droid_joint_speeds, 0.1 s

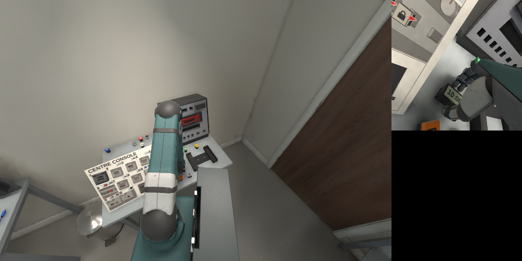R joints 88 53 134 -39 -8, 81 -390 34, -8 6 -100, 13 -99 -7, 44, tips 15 17 124, 21 76 125, 4 76 125. Torso joints 707. Base. Head -86 45. Camera -55 91 902, 4 -71 -70, -100 -6 0

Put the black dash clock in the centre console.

[0.00, 0.04, -0.02, -0.02, 0.00, 0.78, 0.000, 0.000, 0.000, 0.000, 0.000, 0.000, 0.000, 0.000, 0.000, 0.000, 0.000, 0.000, 0.00, 0.00, 0.00]
